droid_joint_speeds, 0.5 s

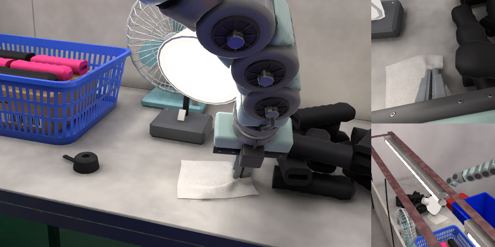R joints 27 18 11 1 56 -17 -87, 659 -368 18, 56 11 -82, 19 -98 0, 2. Torso joints 371. Camera 48 -402 355, 90 20 -39, 25 -97 6

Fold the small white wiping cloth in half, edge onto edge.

[-0.51, -0.20, 0.26, 0.22, 0.18, -0.03, 0.54, 0.96, 0.000]
